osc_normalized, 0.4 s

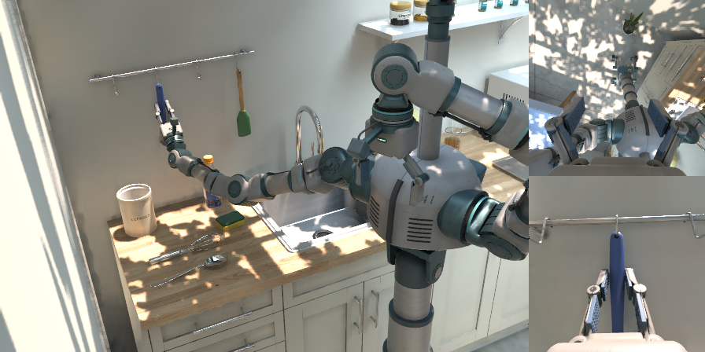R 76 -1013 440, -26 -73 63, -94 35 1, 26. L 357 138 641, 0 0 -100, 0 -100 0, 96. Base. Camera 1046 595 1120, -59 -66 -47, -72 69 -6

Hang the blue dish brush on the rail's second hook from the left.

[-0.002, -0.001, -0.003, 0.000, 0.000, 0.000, -0.17, 0.000, 0.000, 0.000, 0.000, 0.000, 0.000, -1.00, 0.000, 0.000, 0.000]
